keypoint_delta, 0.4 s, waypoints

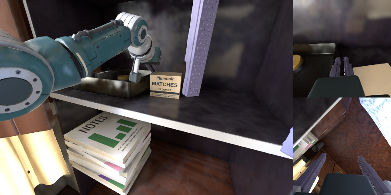R 66 38 92, -4 100 1, 32 2 -95, 80. L 35 72 485, 30 50 81, 94 0 -35, 8. Camera 148, 0 36 93, 100 0 0

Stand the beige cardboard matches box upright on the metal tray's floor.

R500500500 L480501461503500499495500502
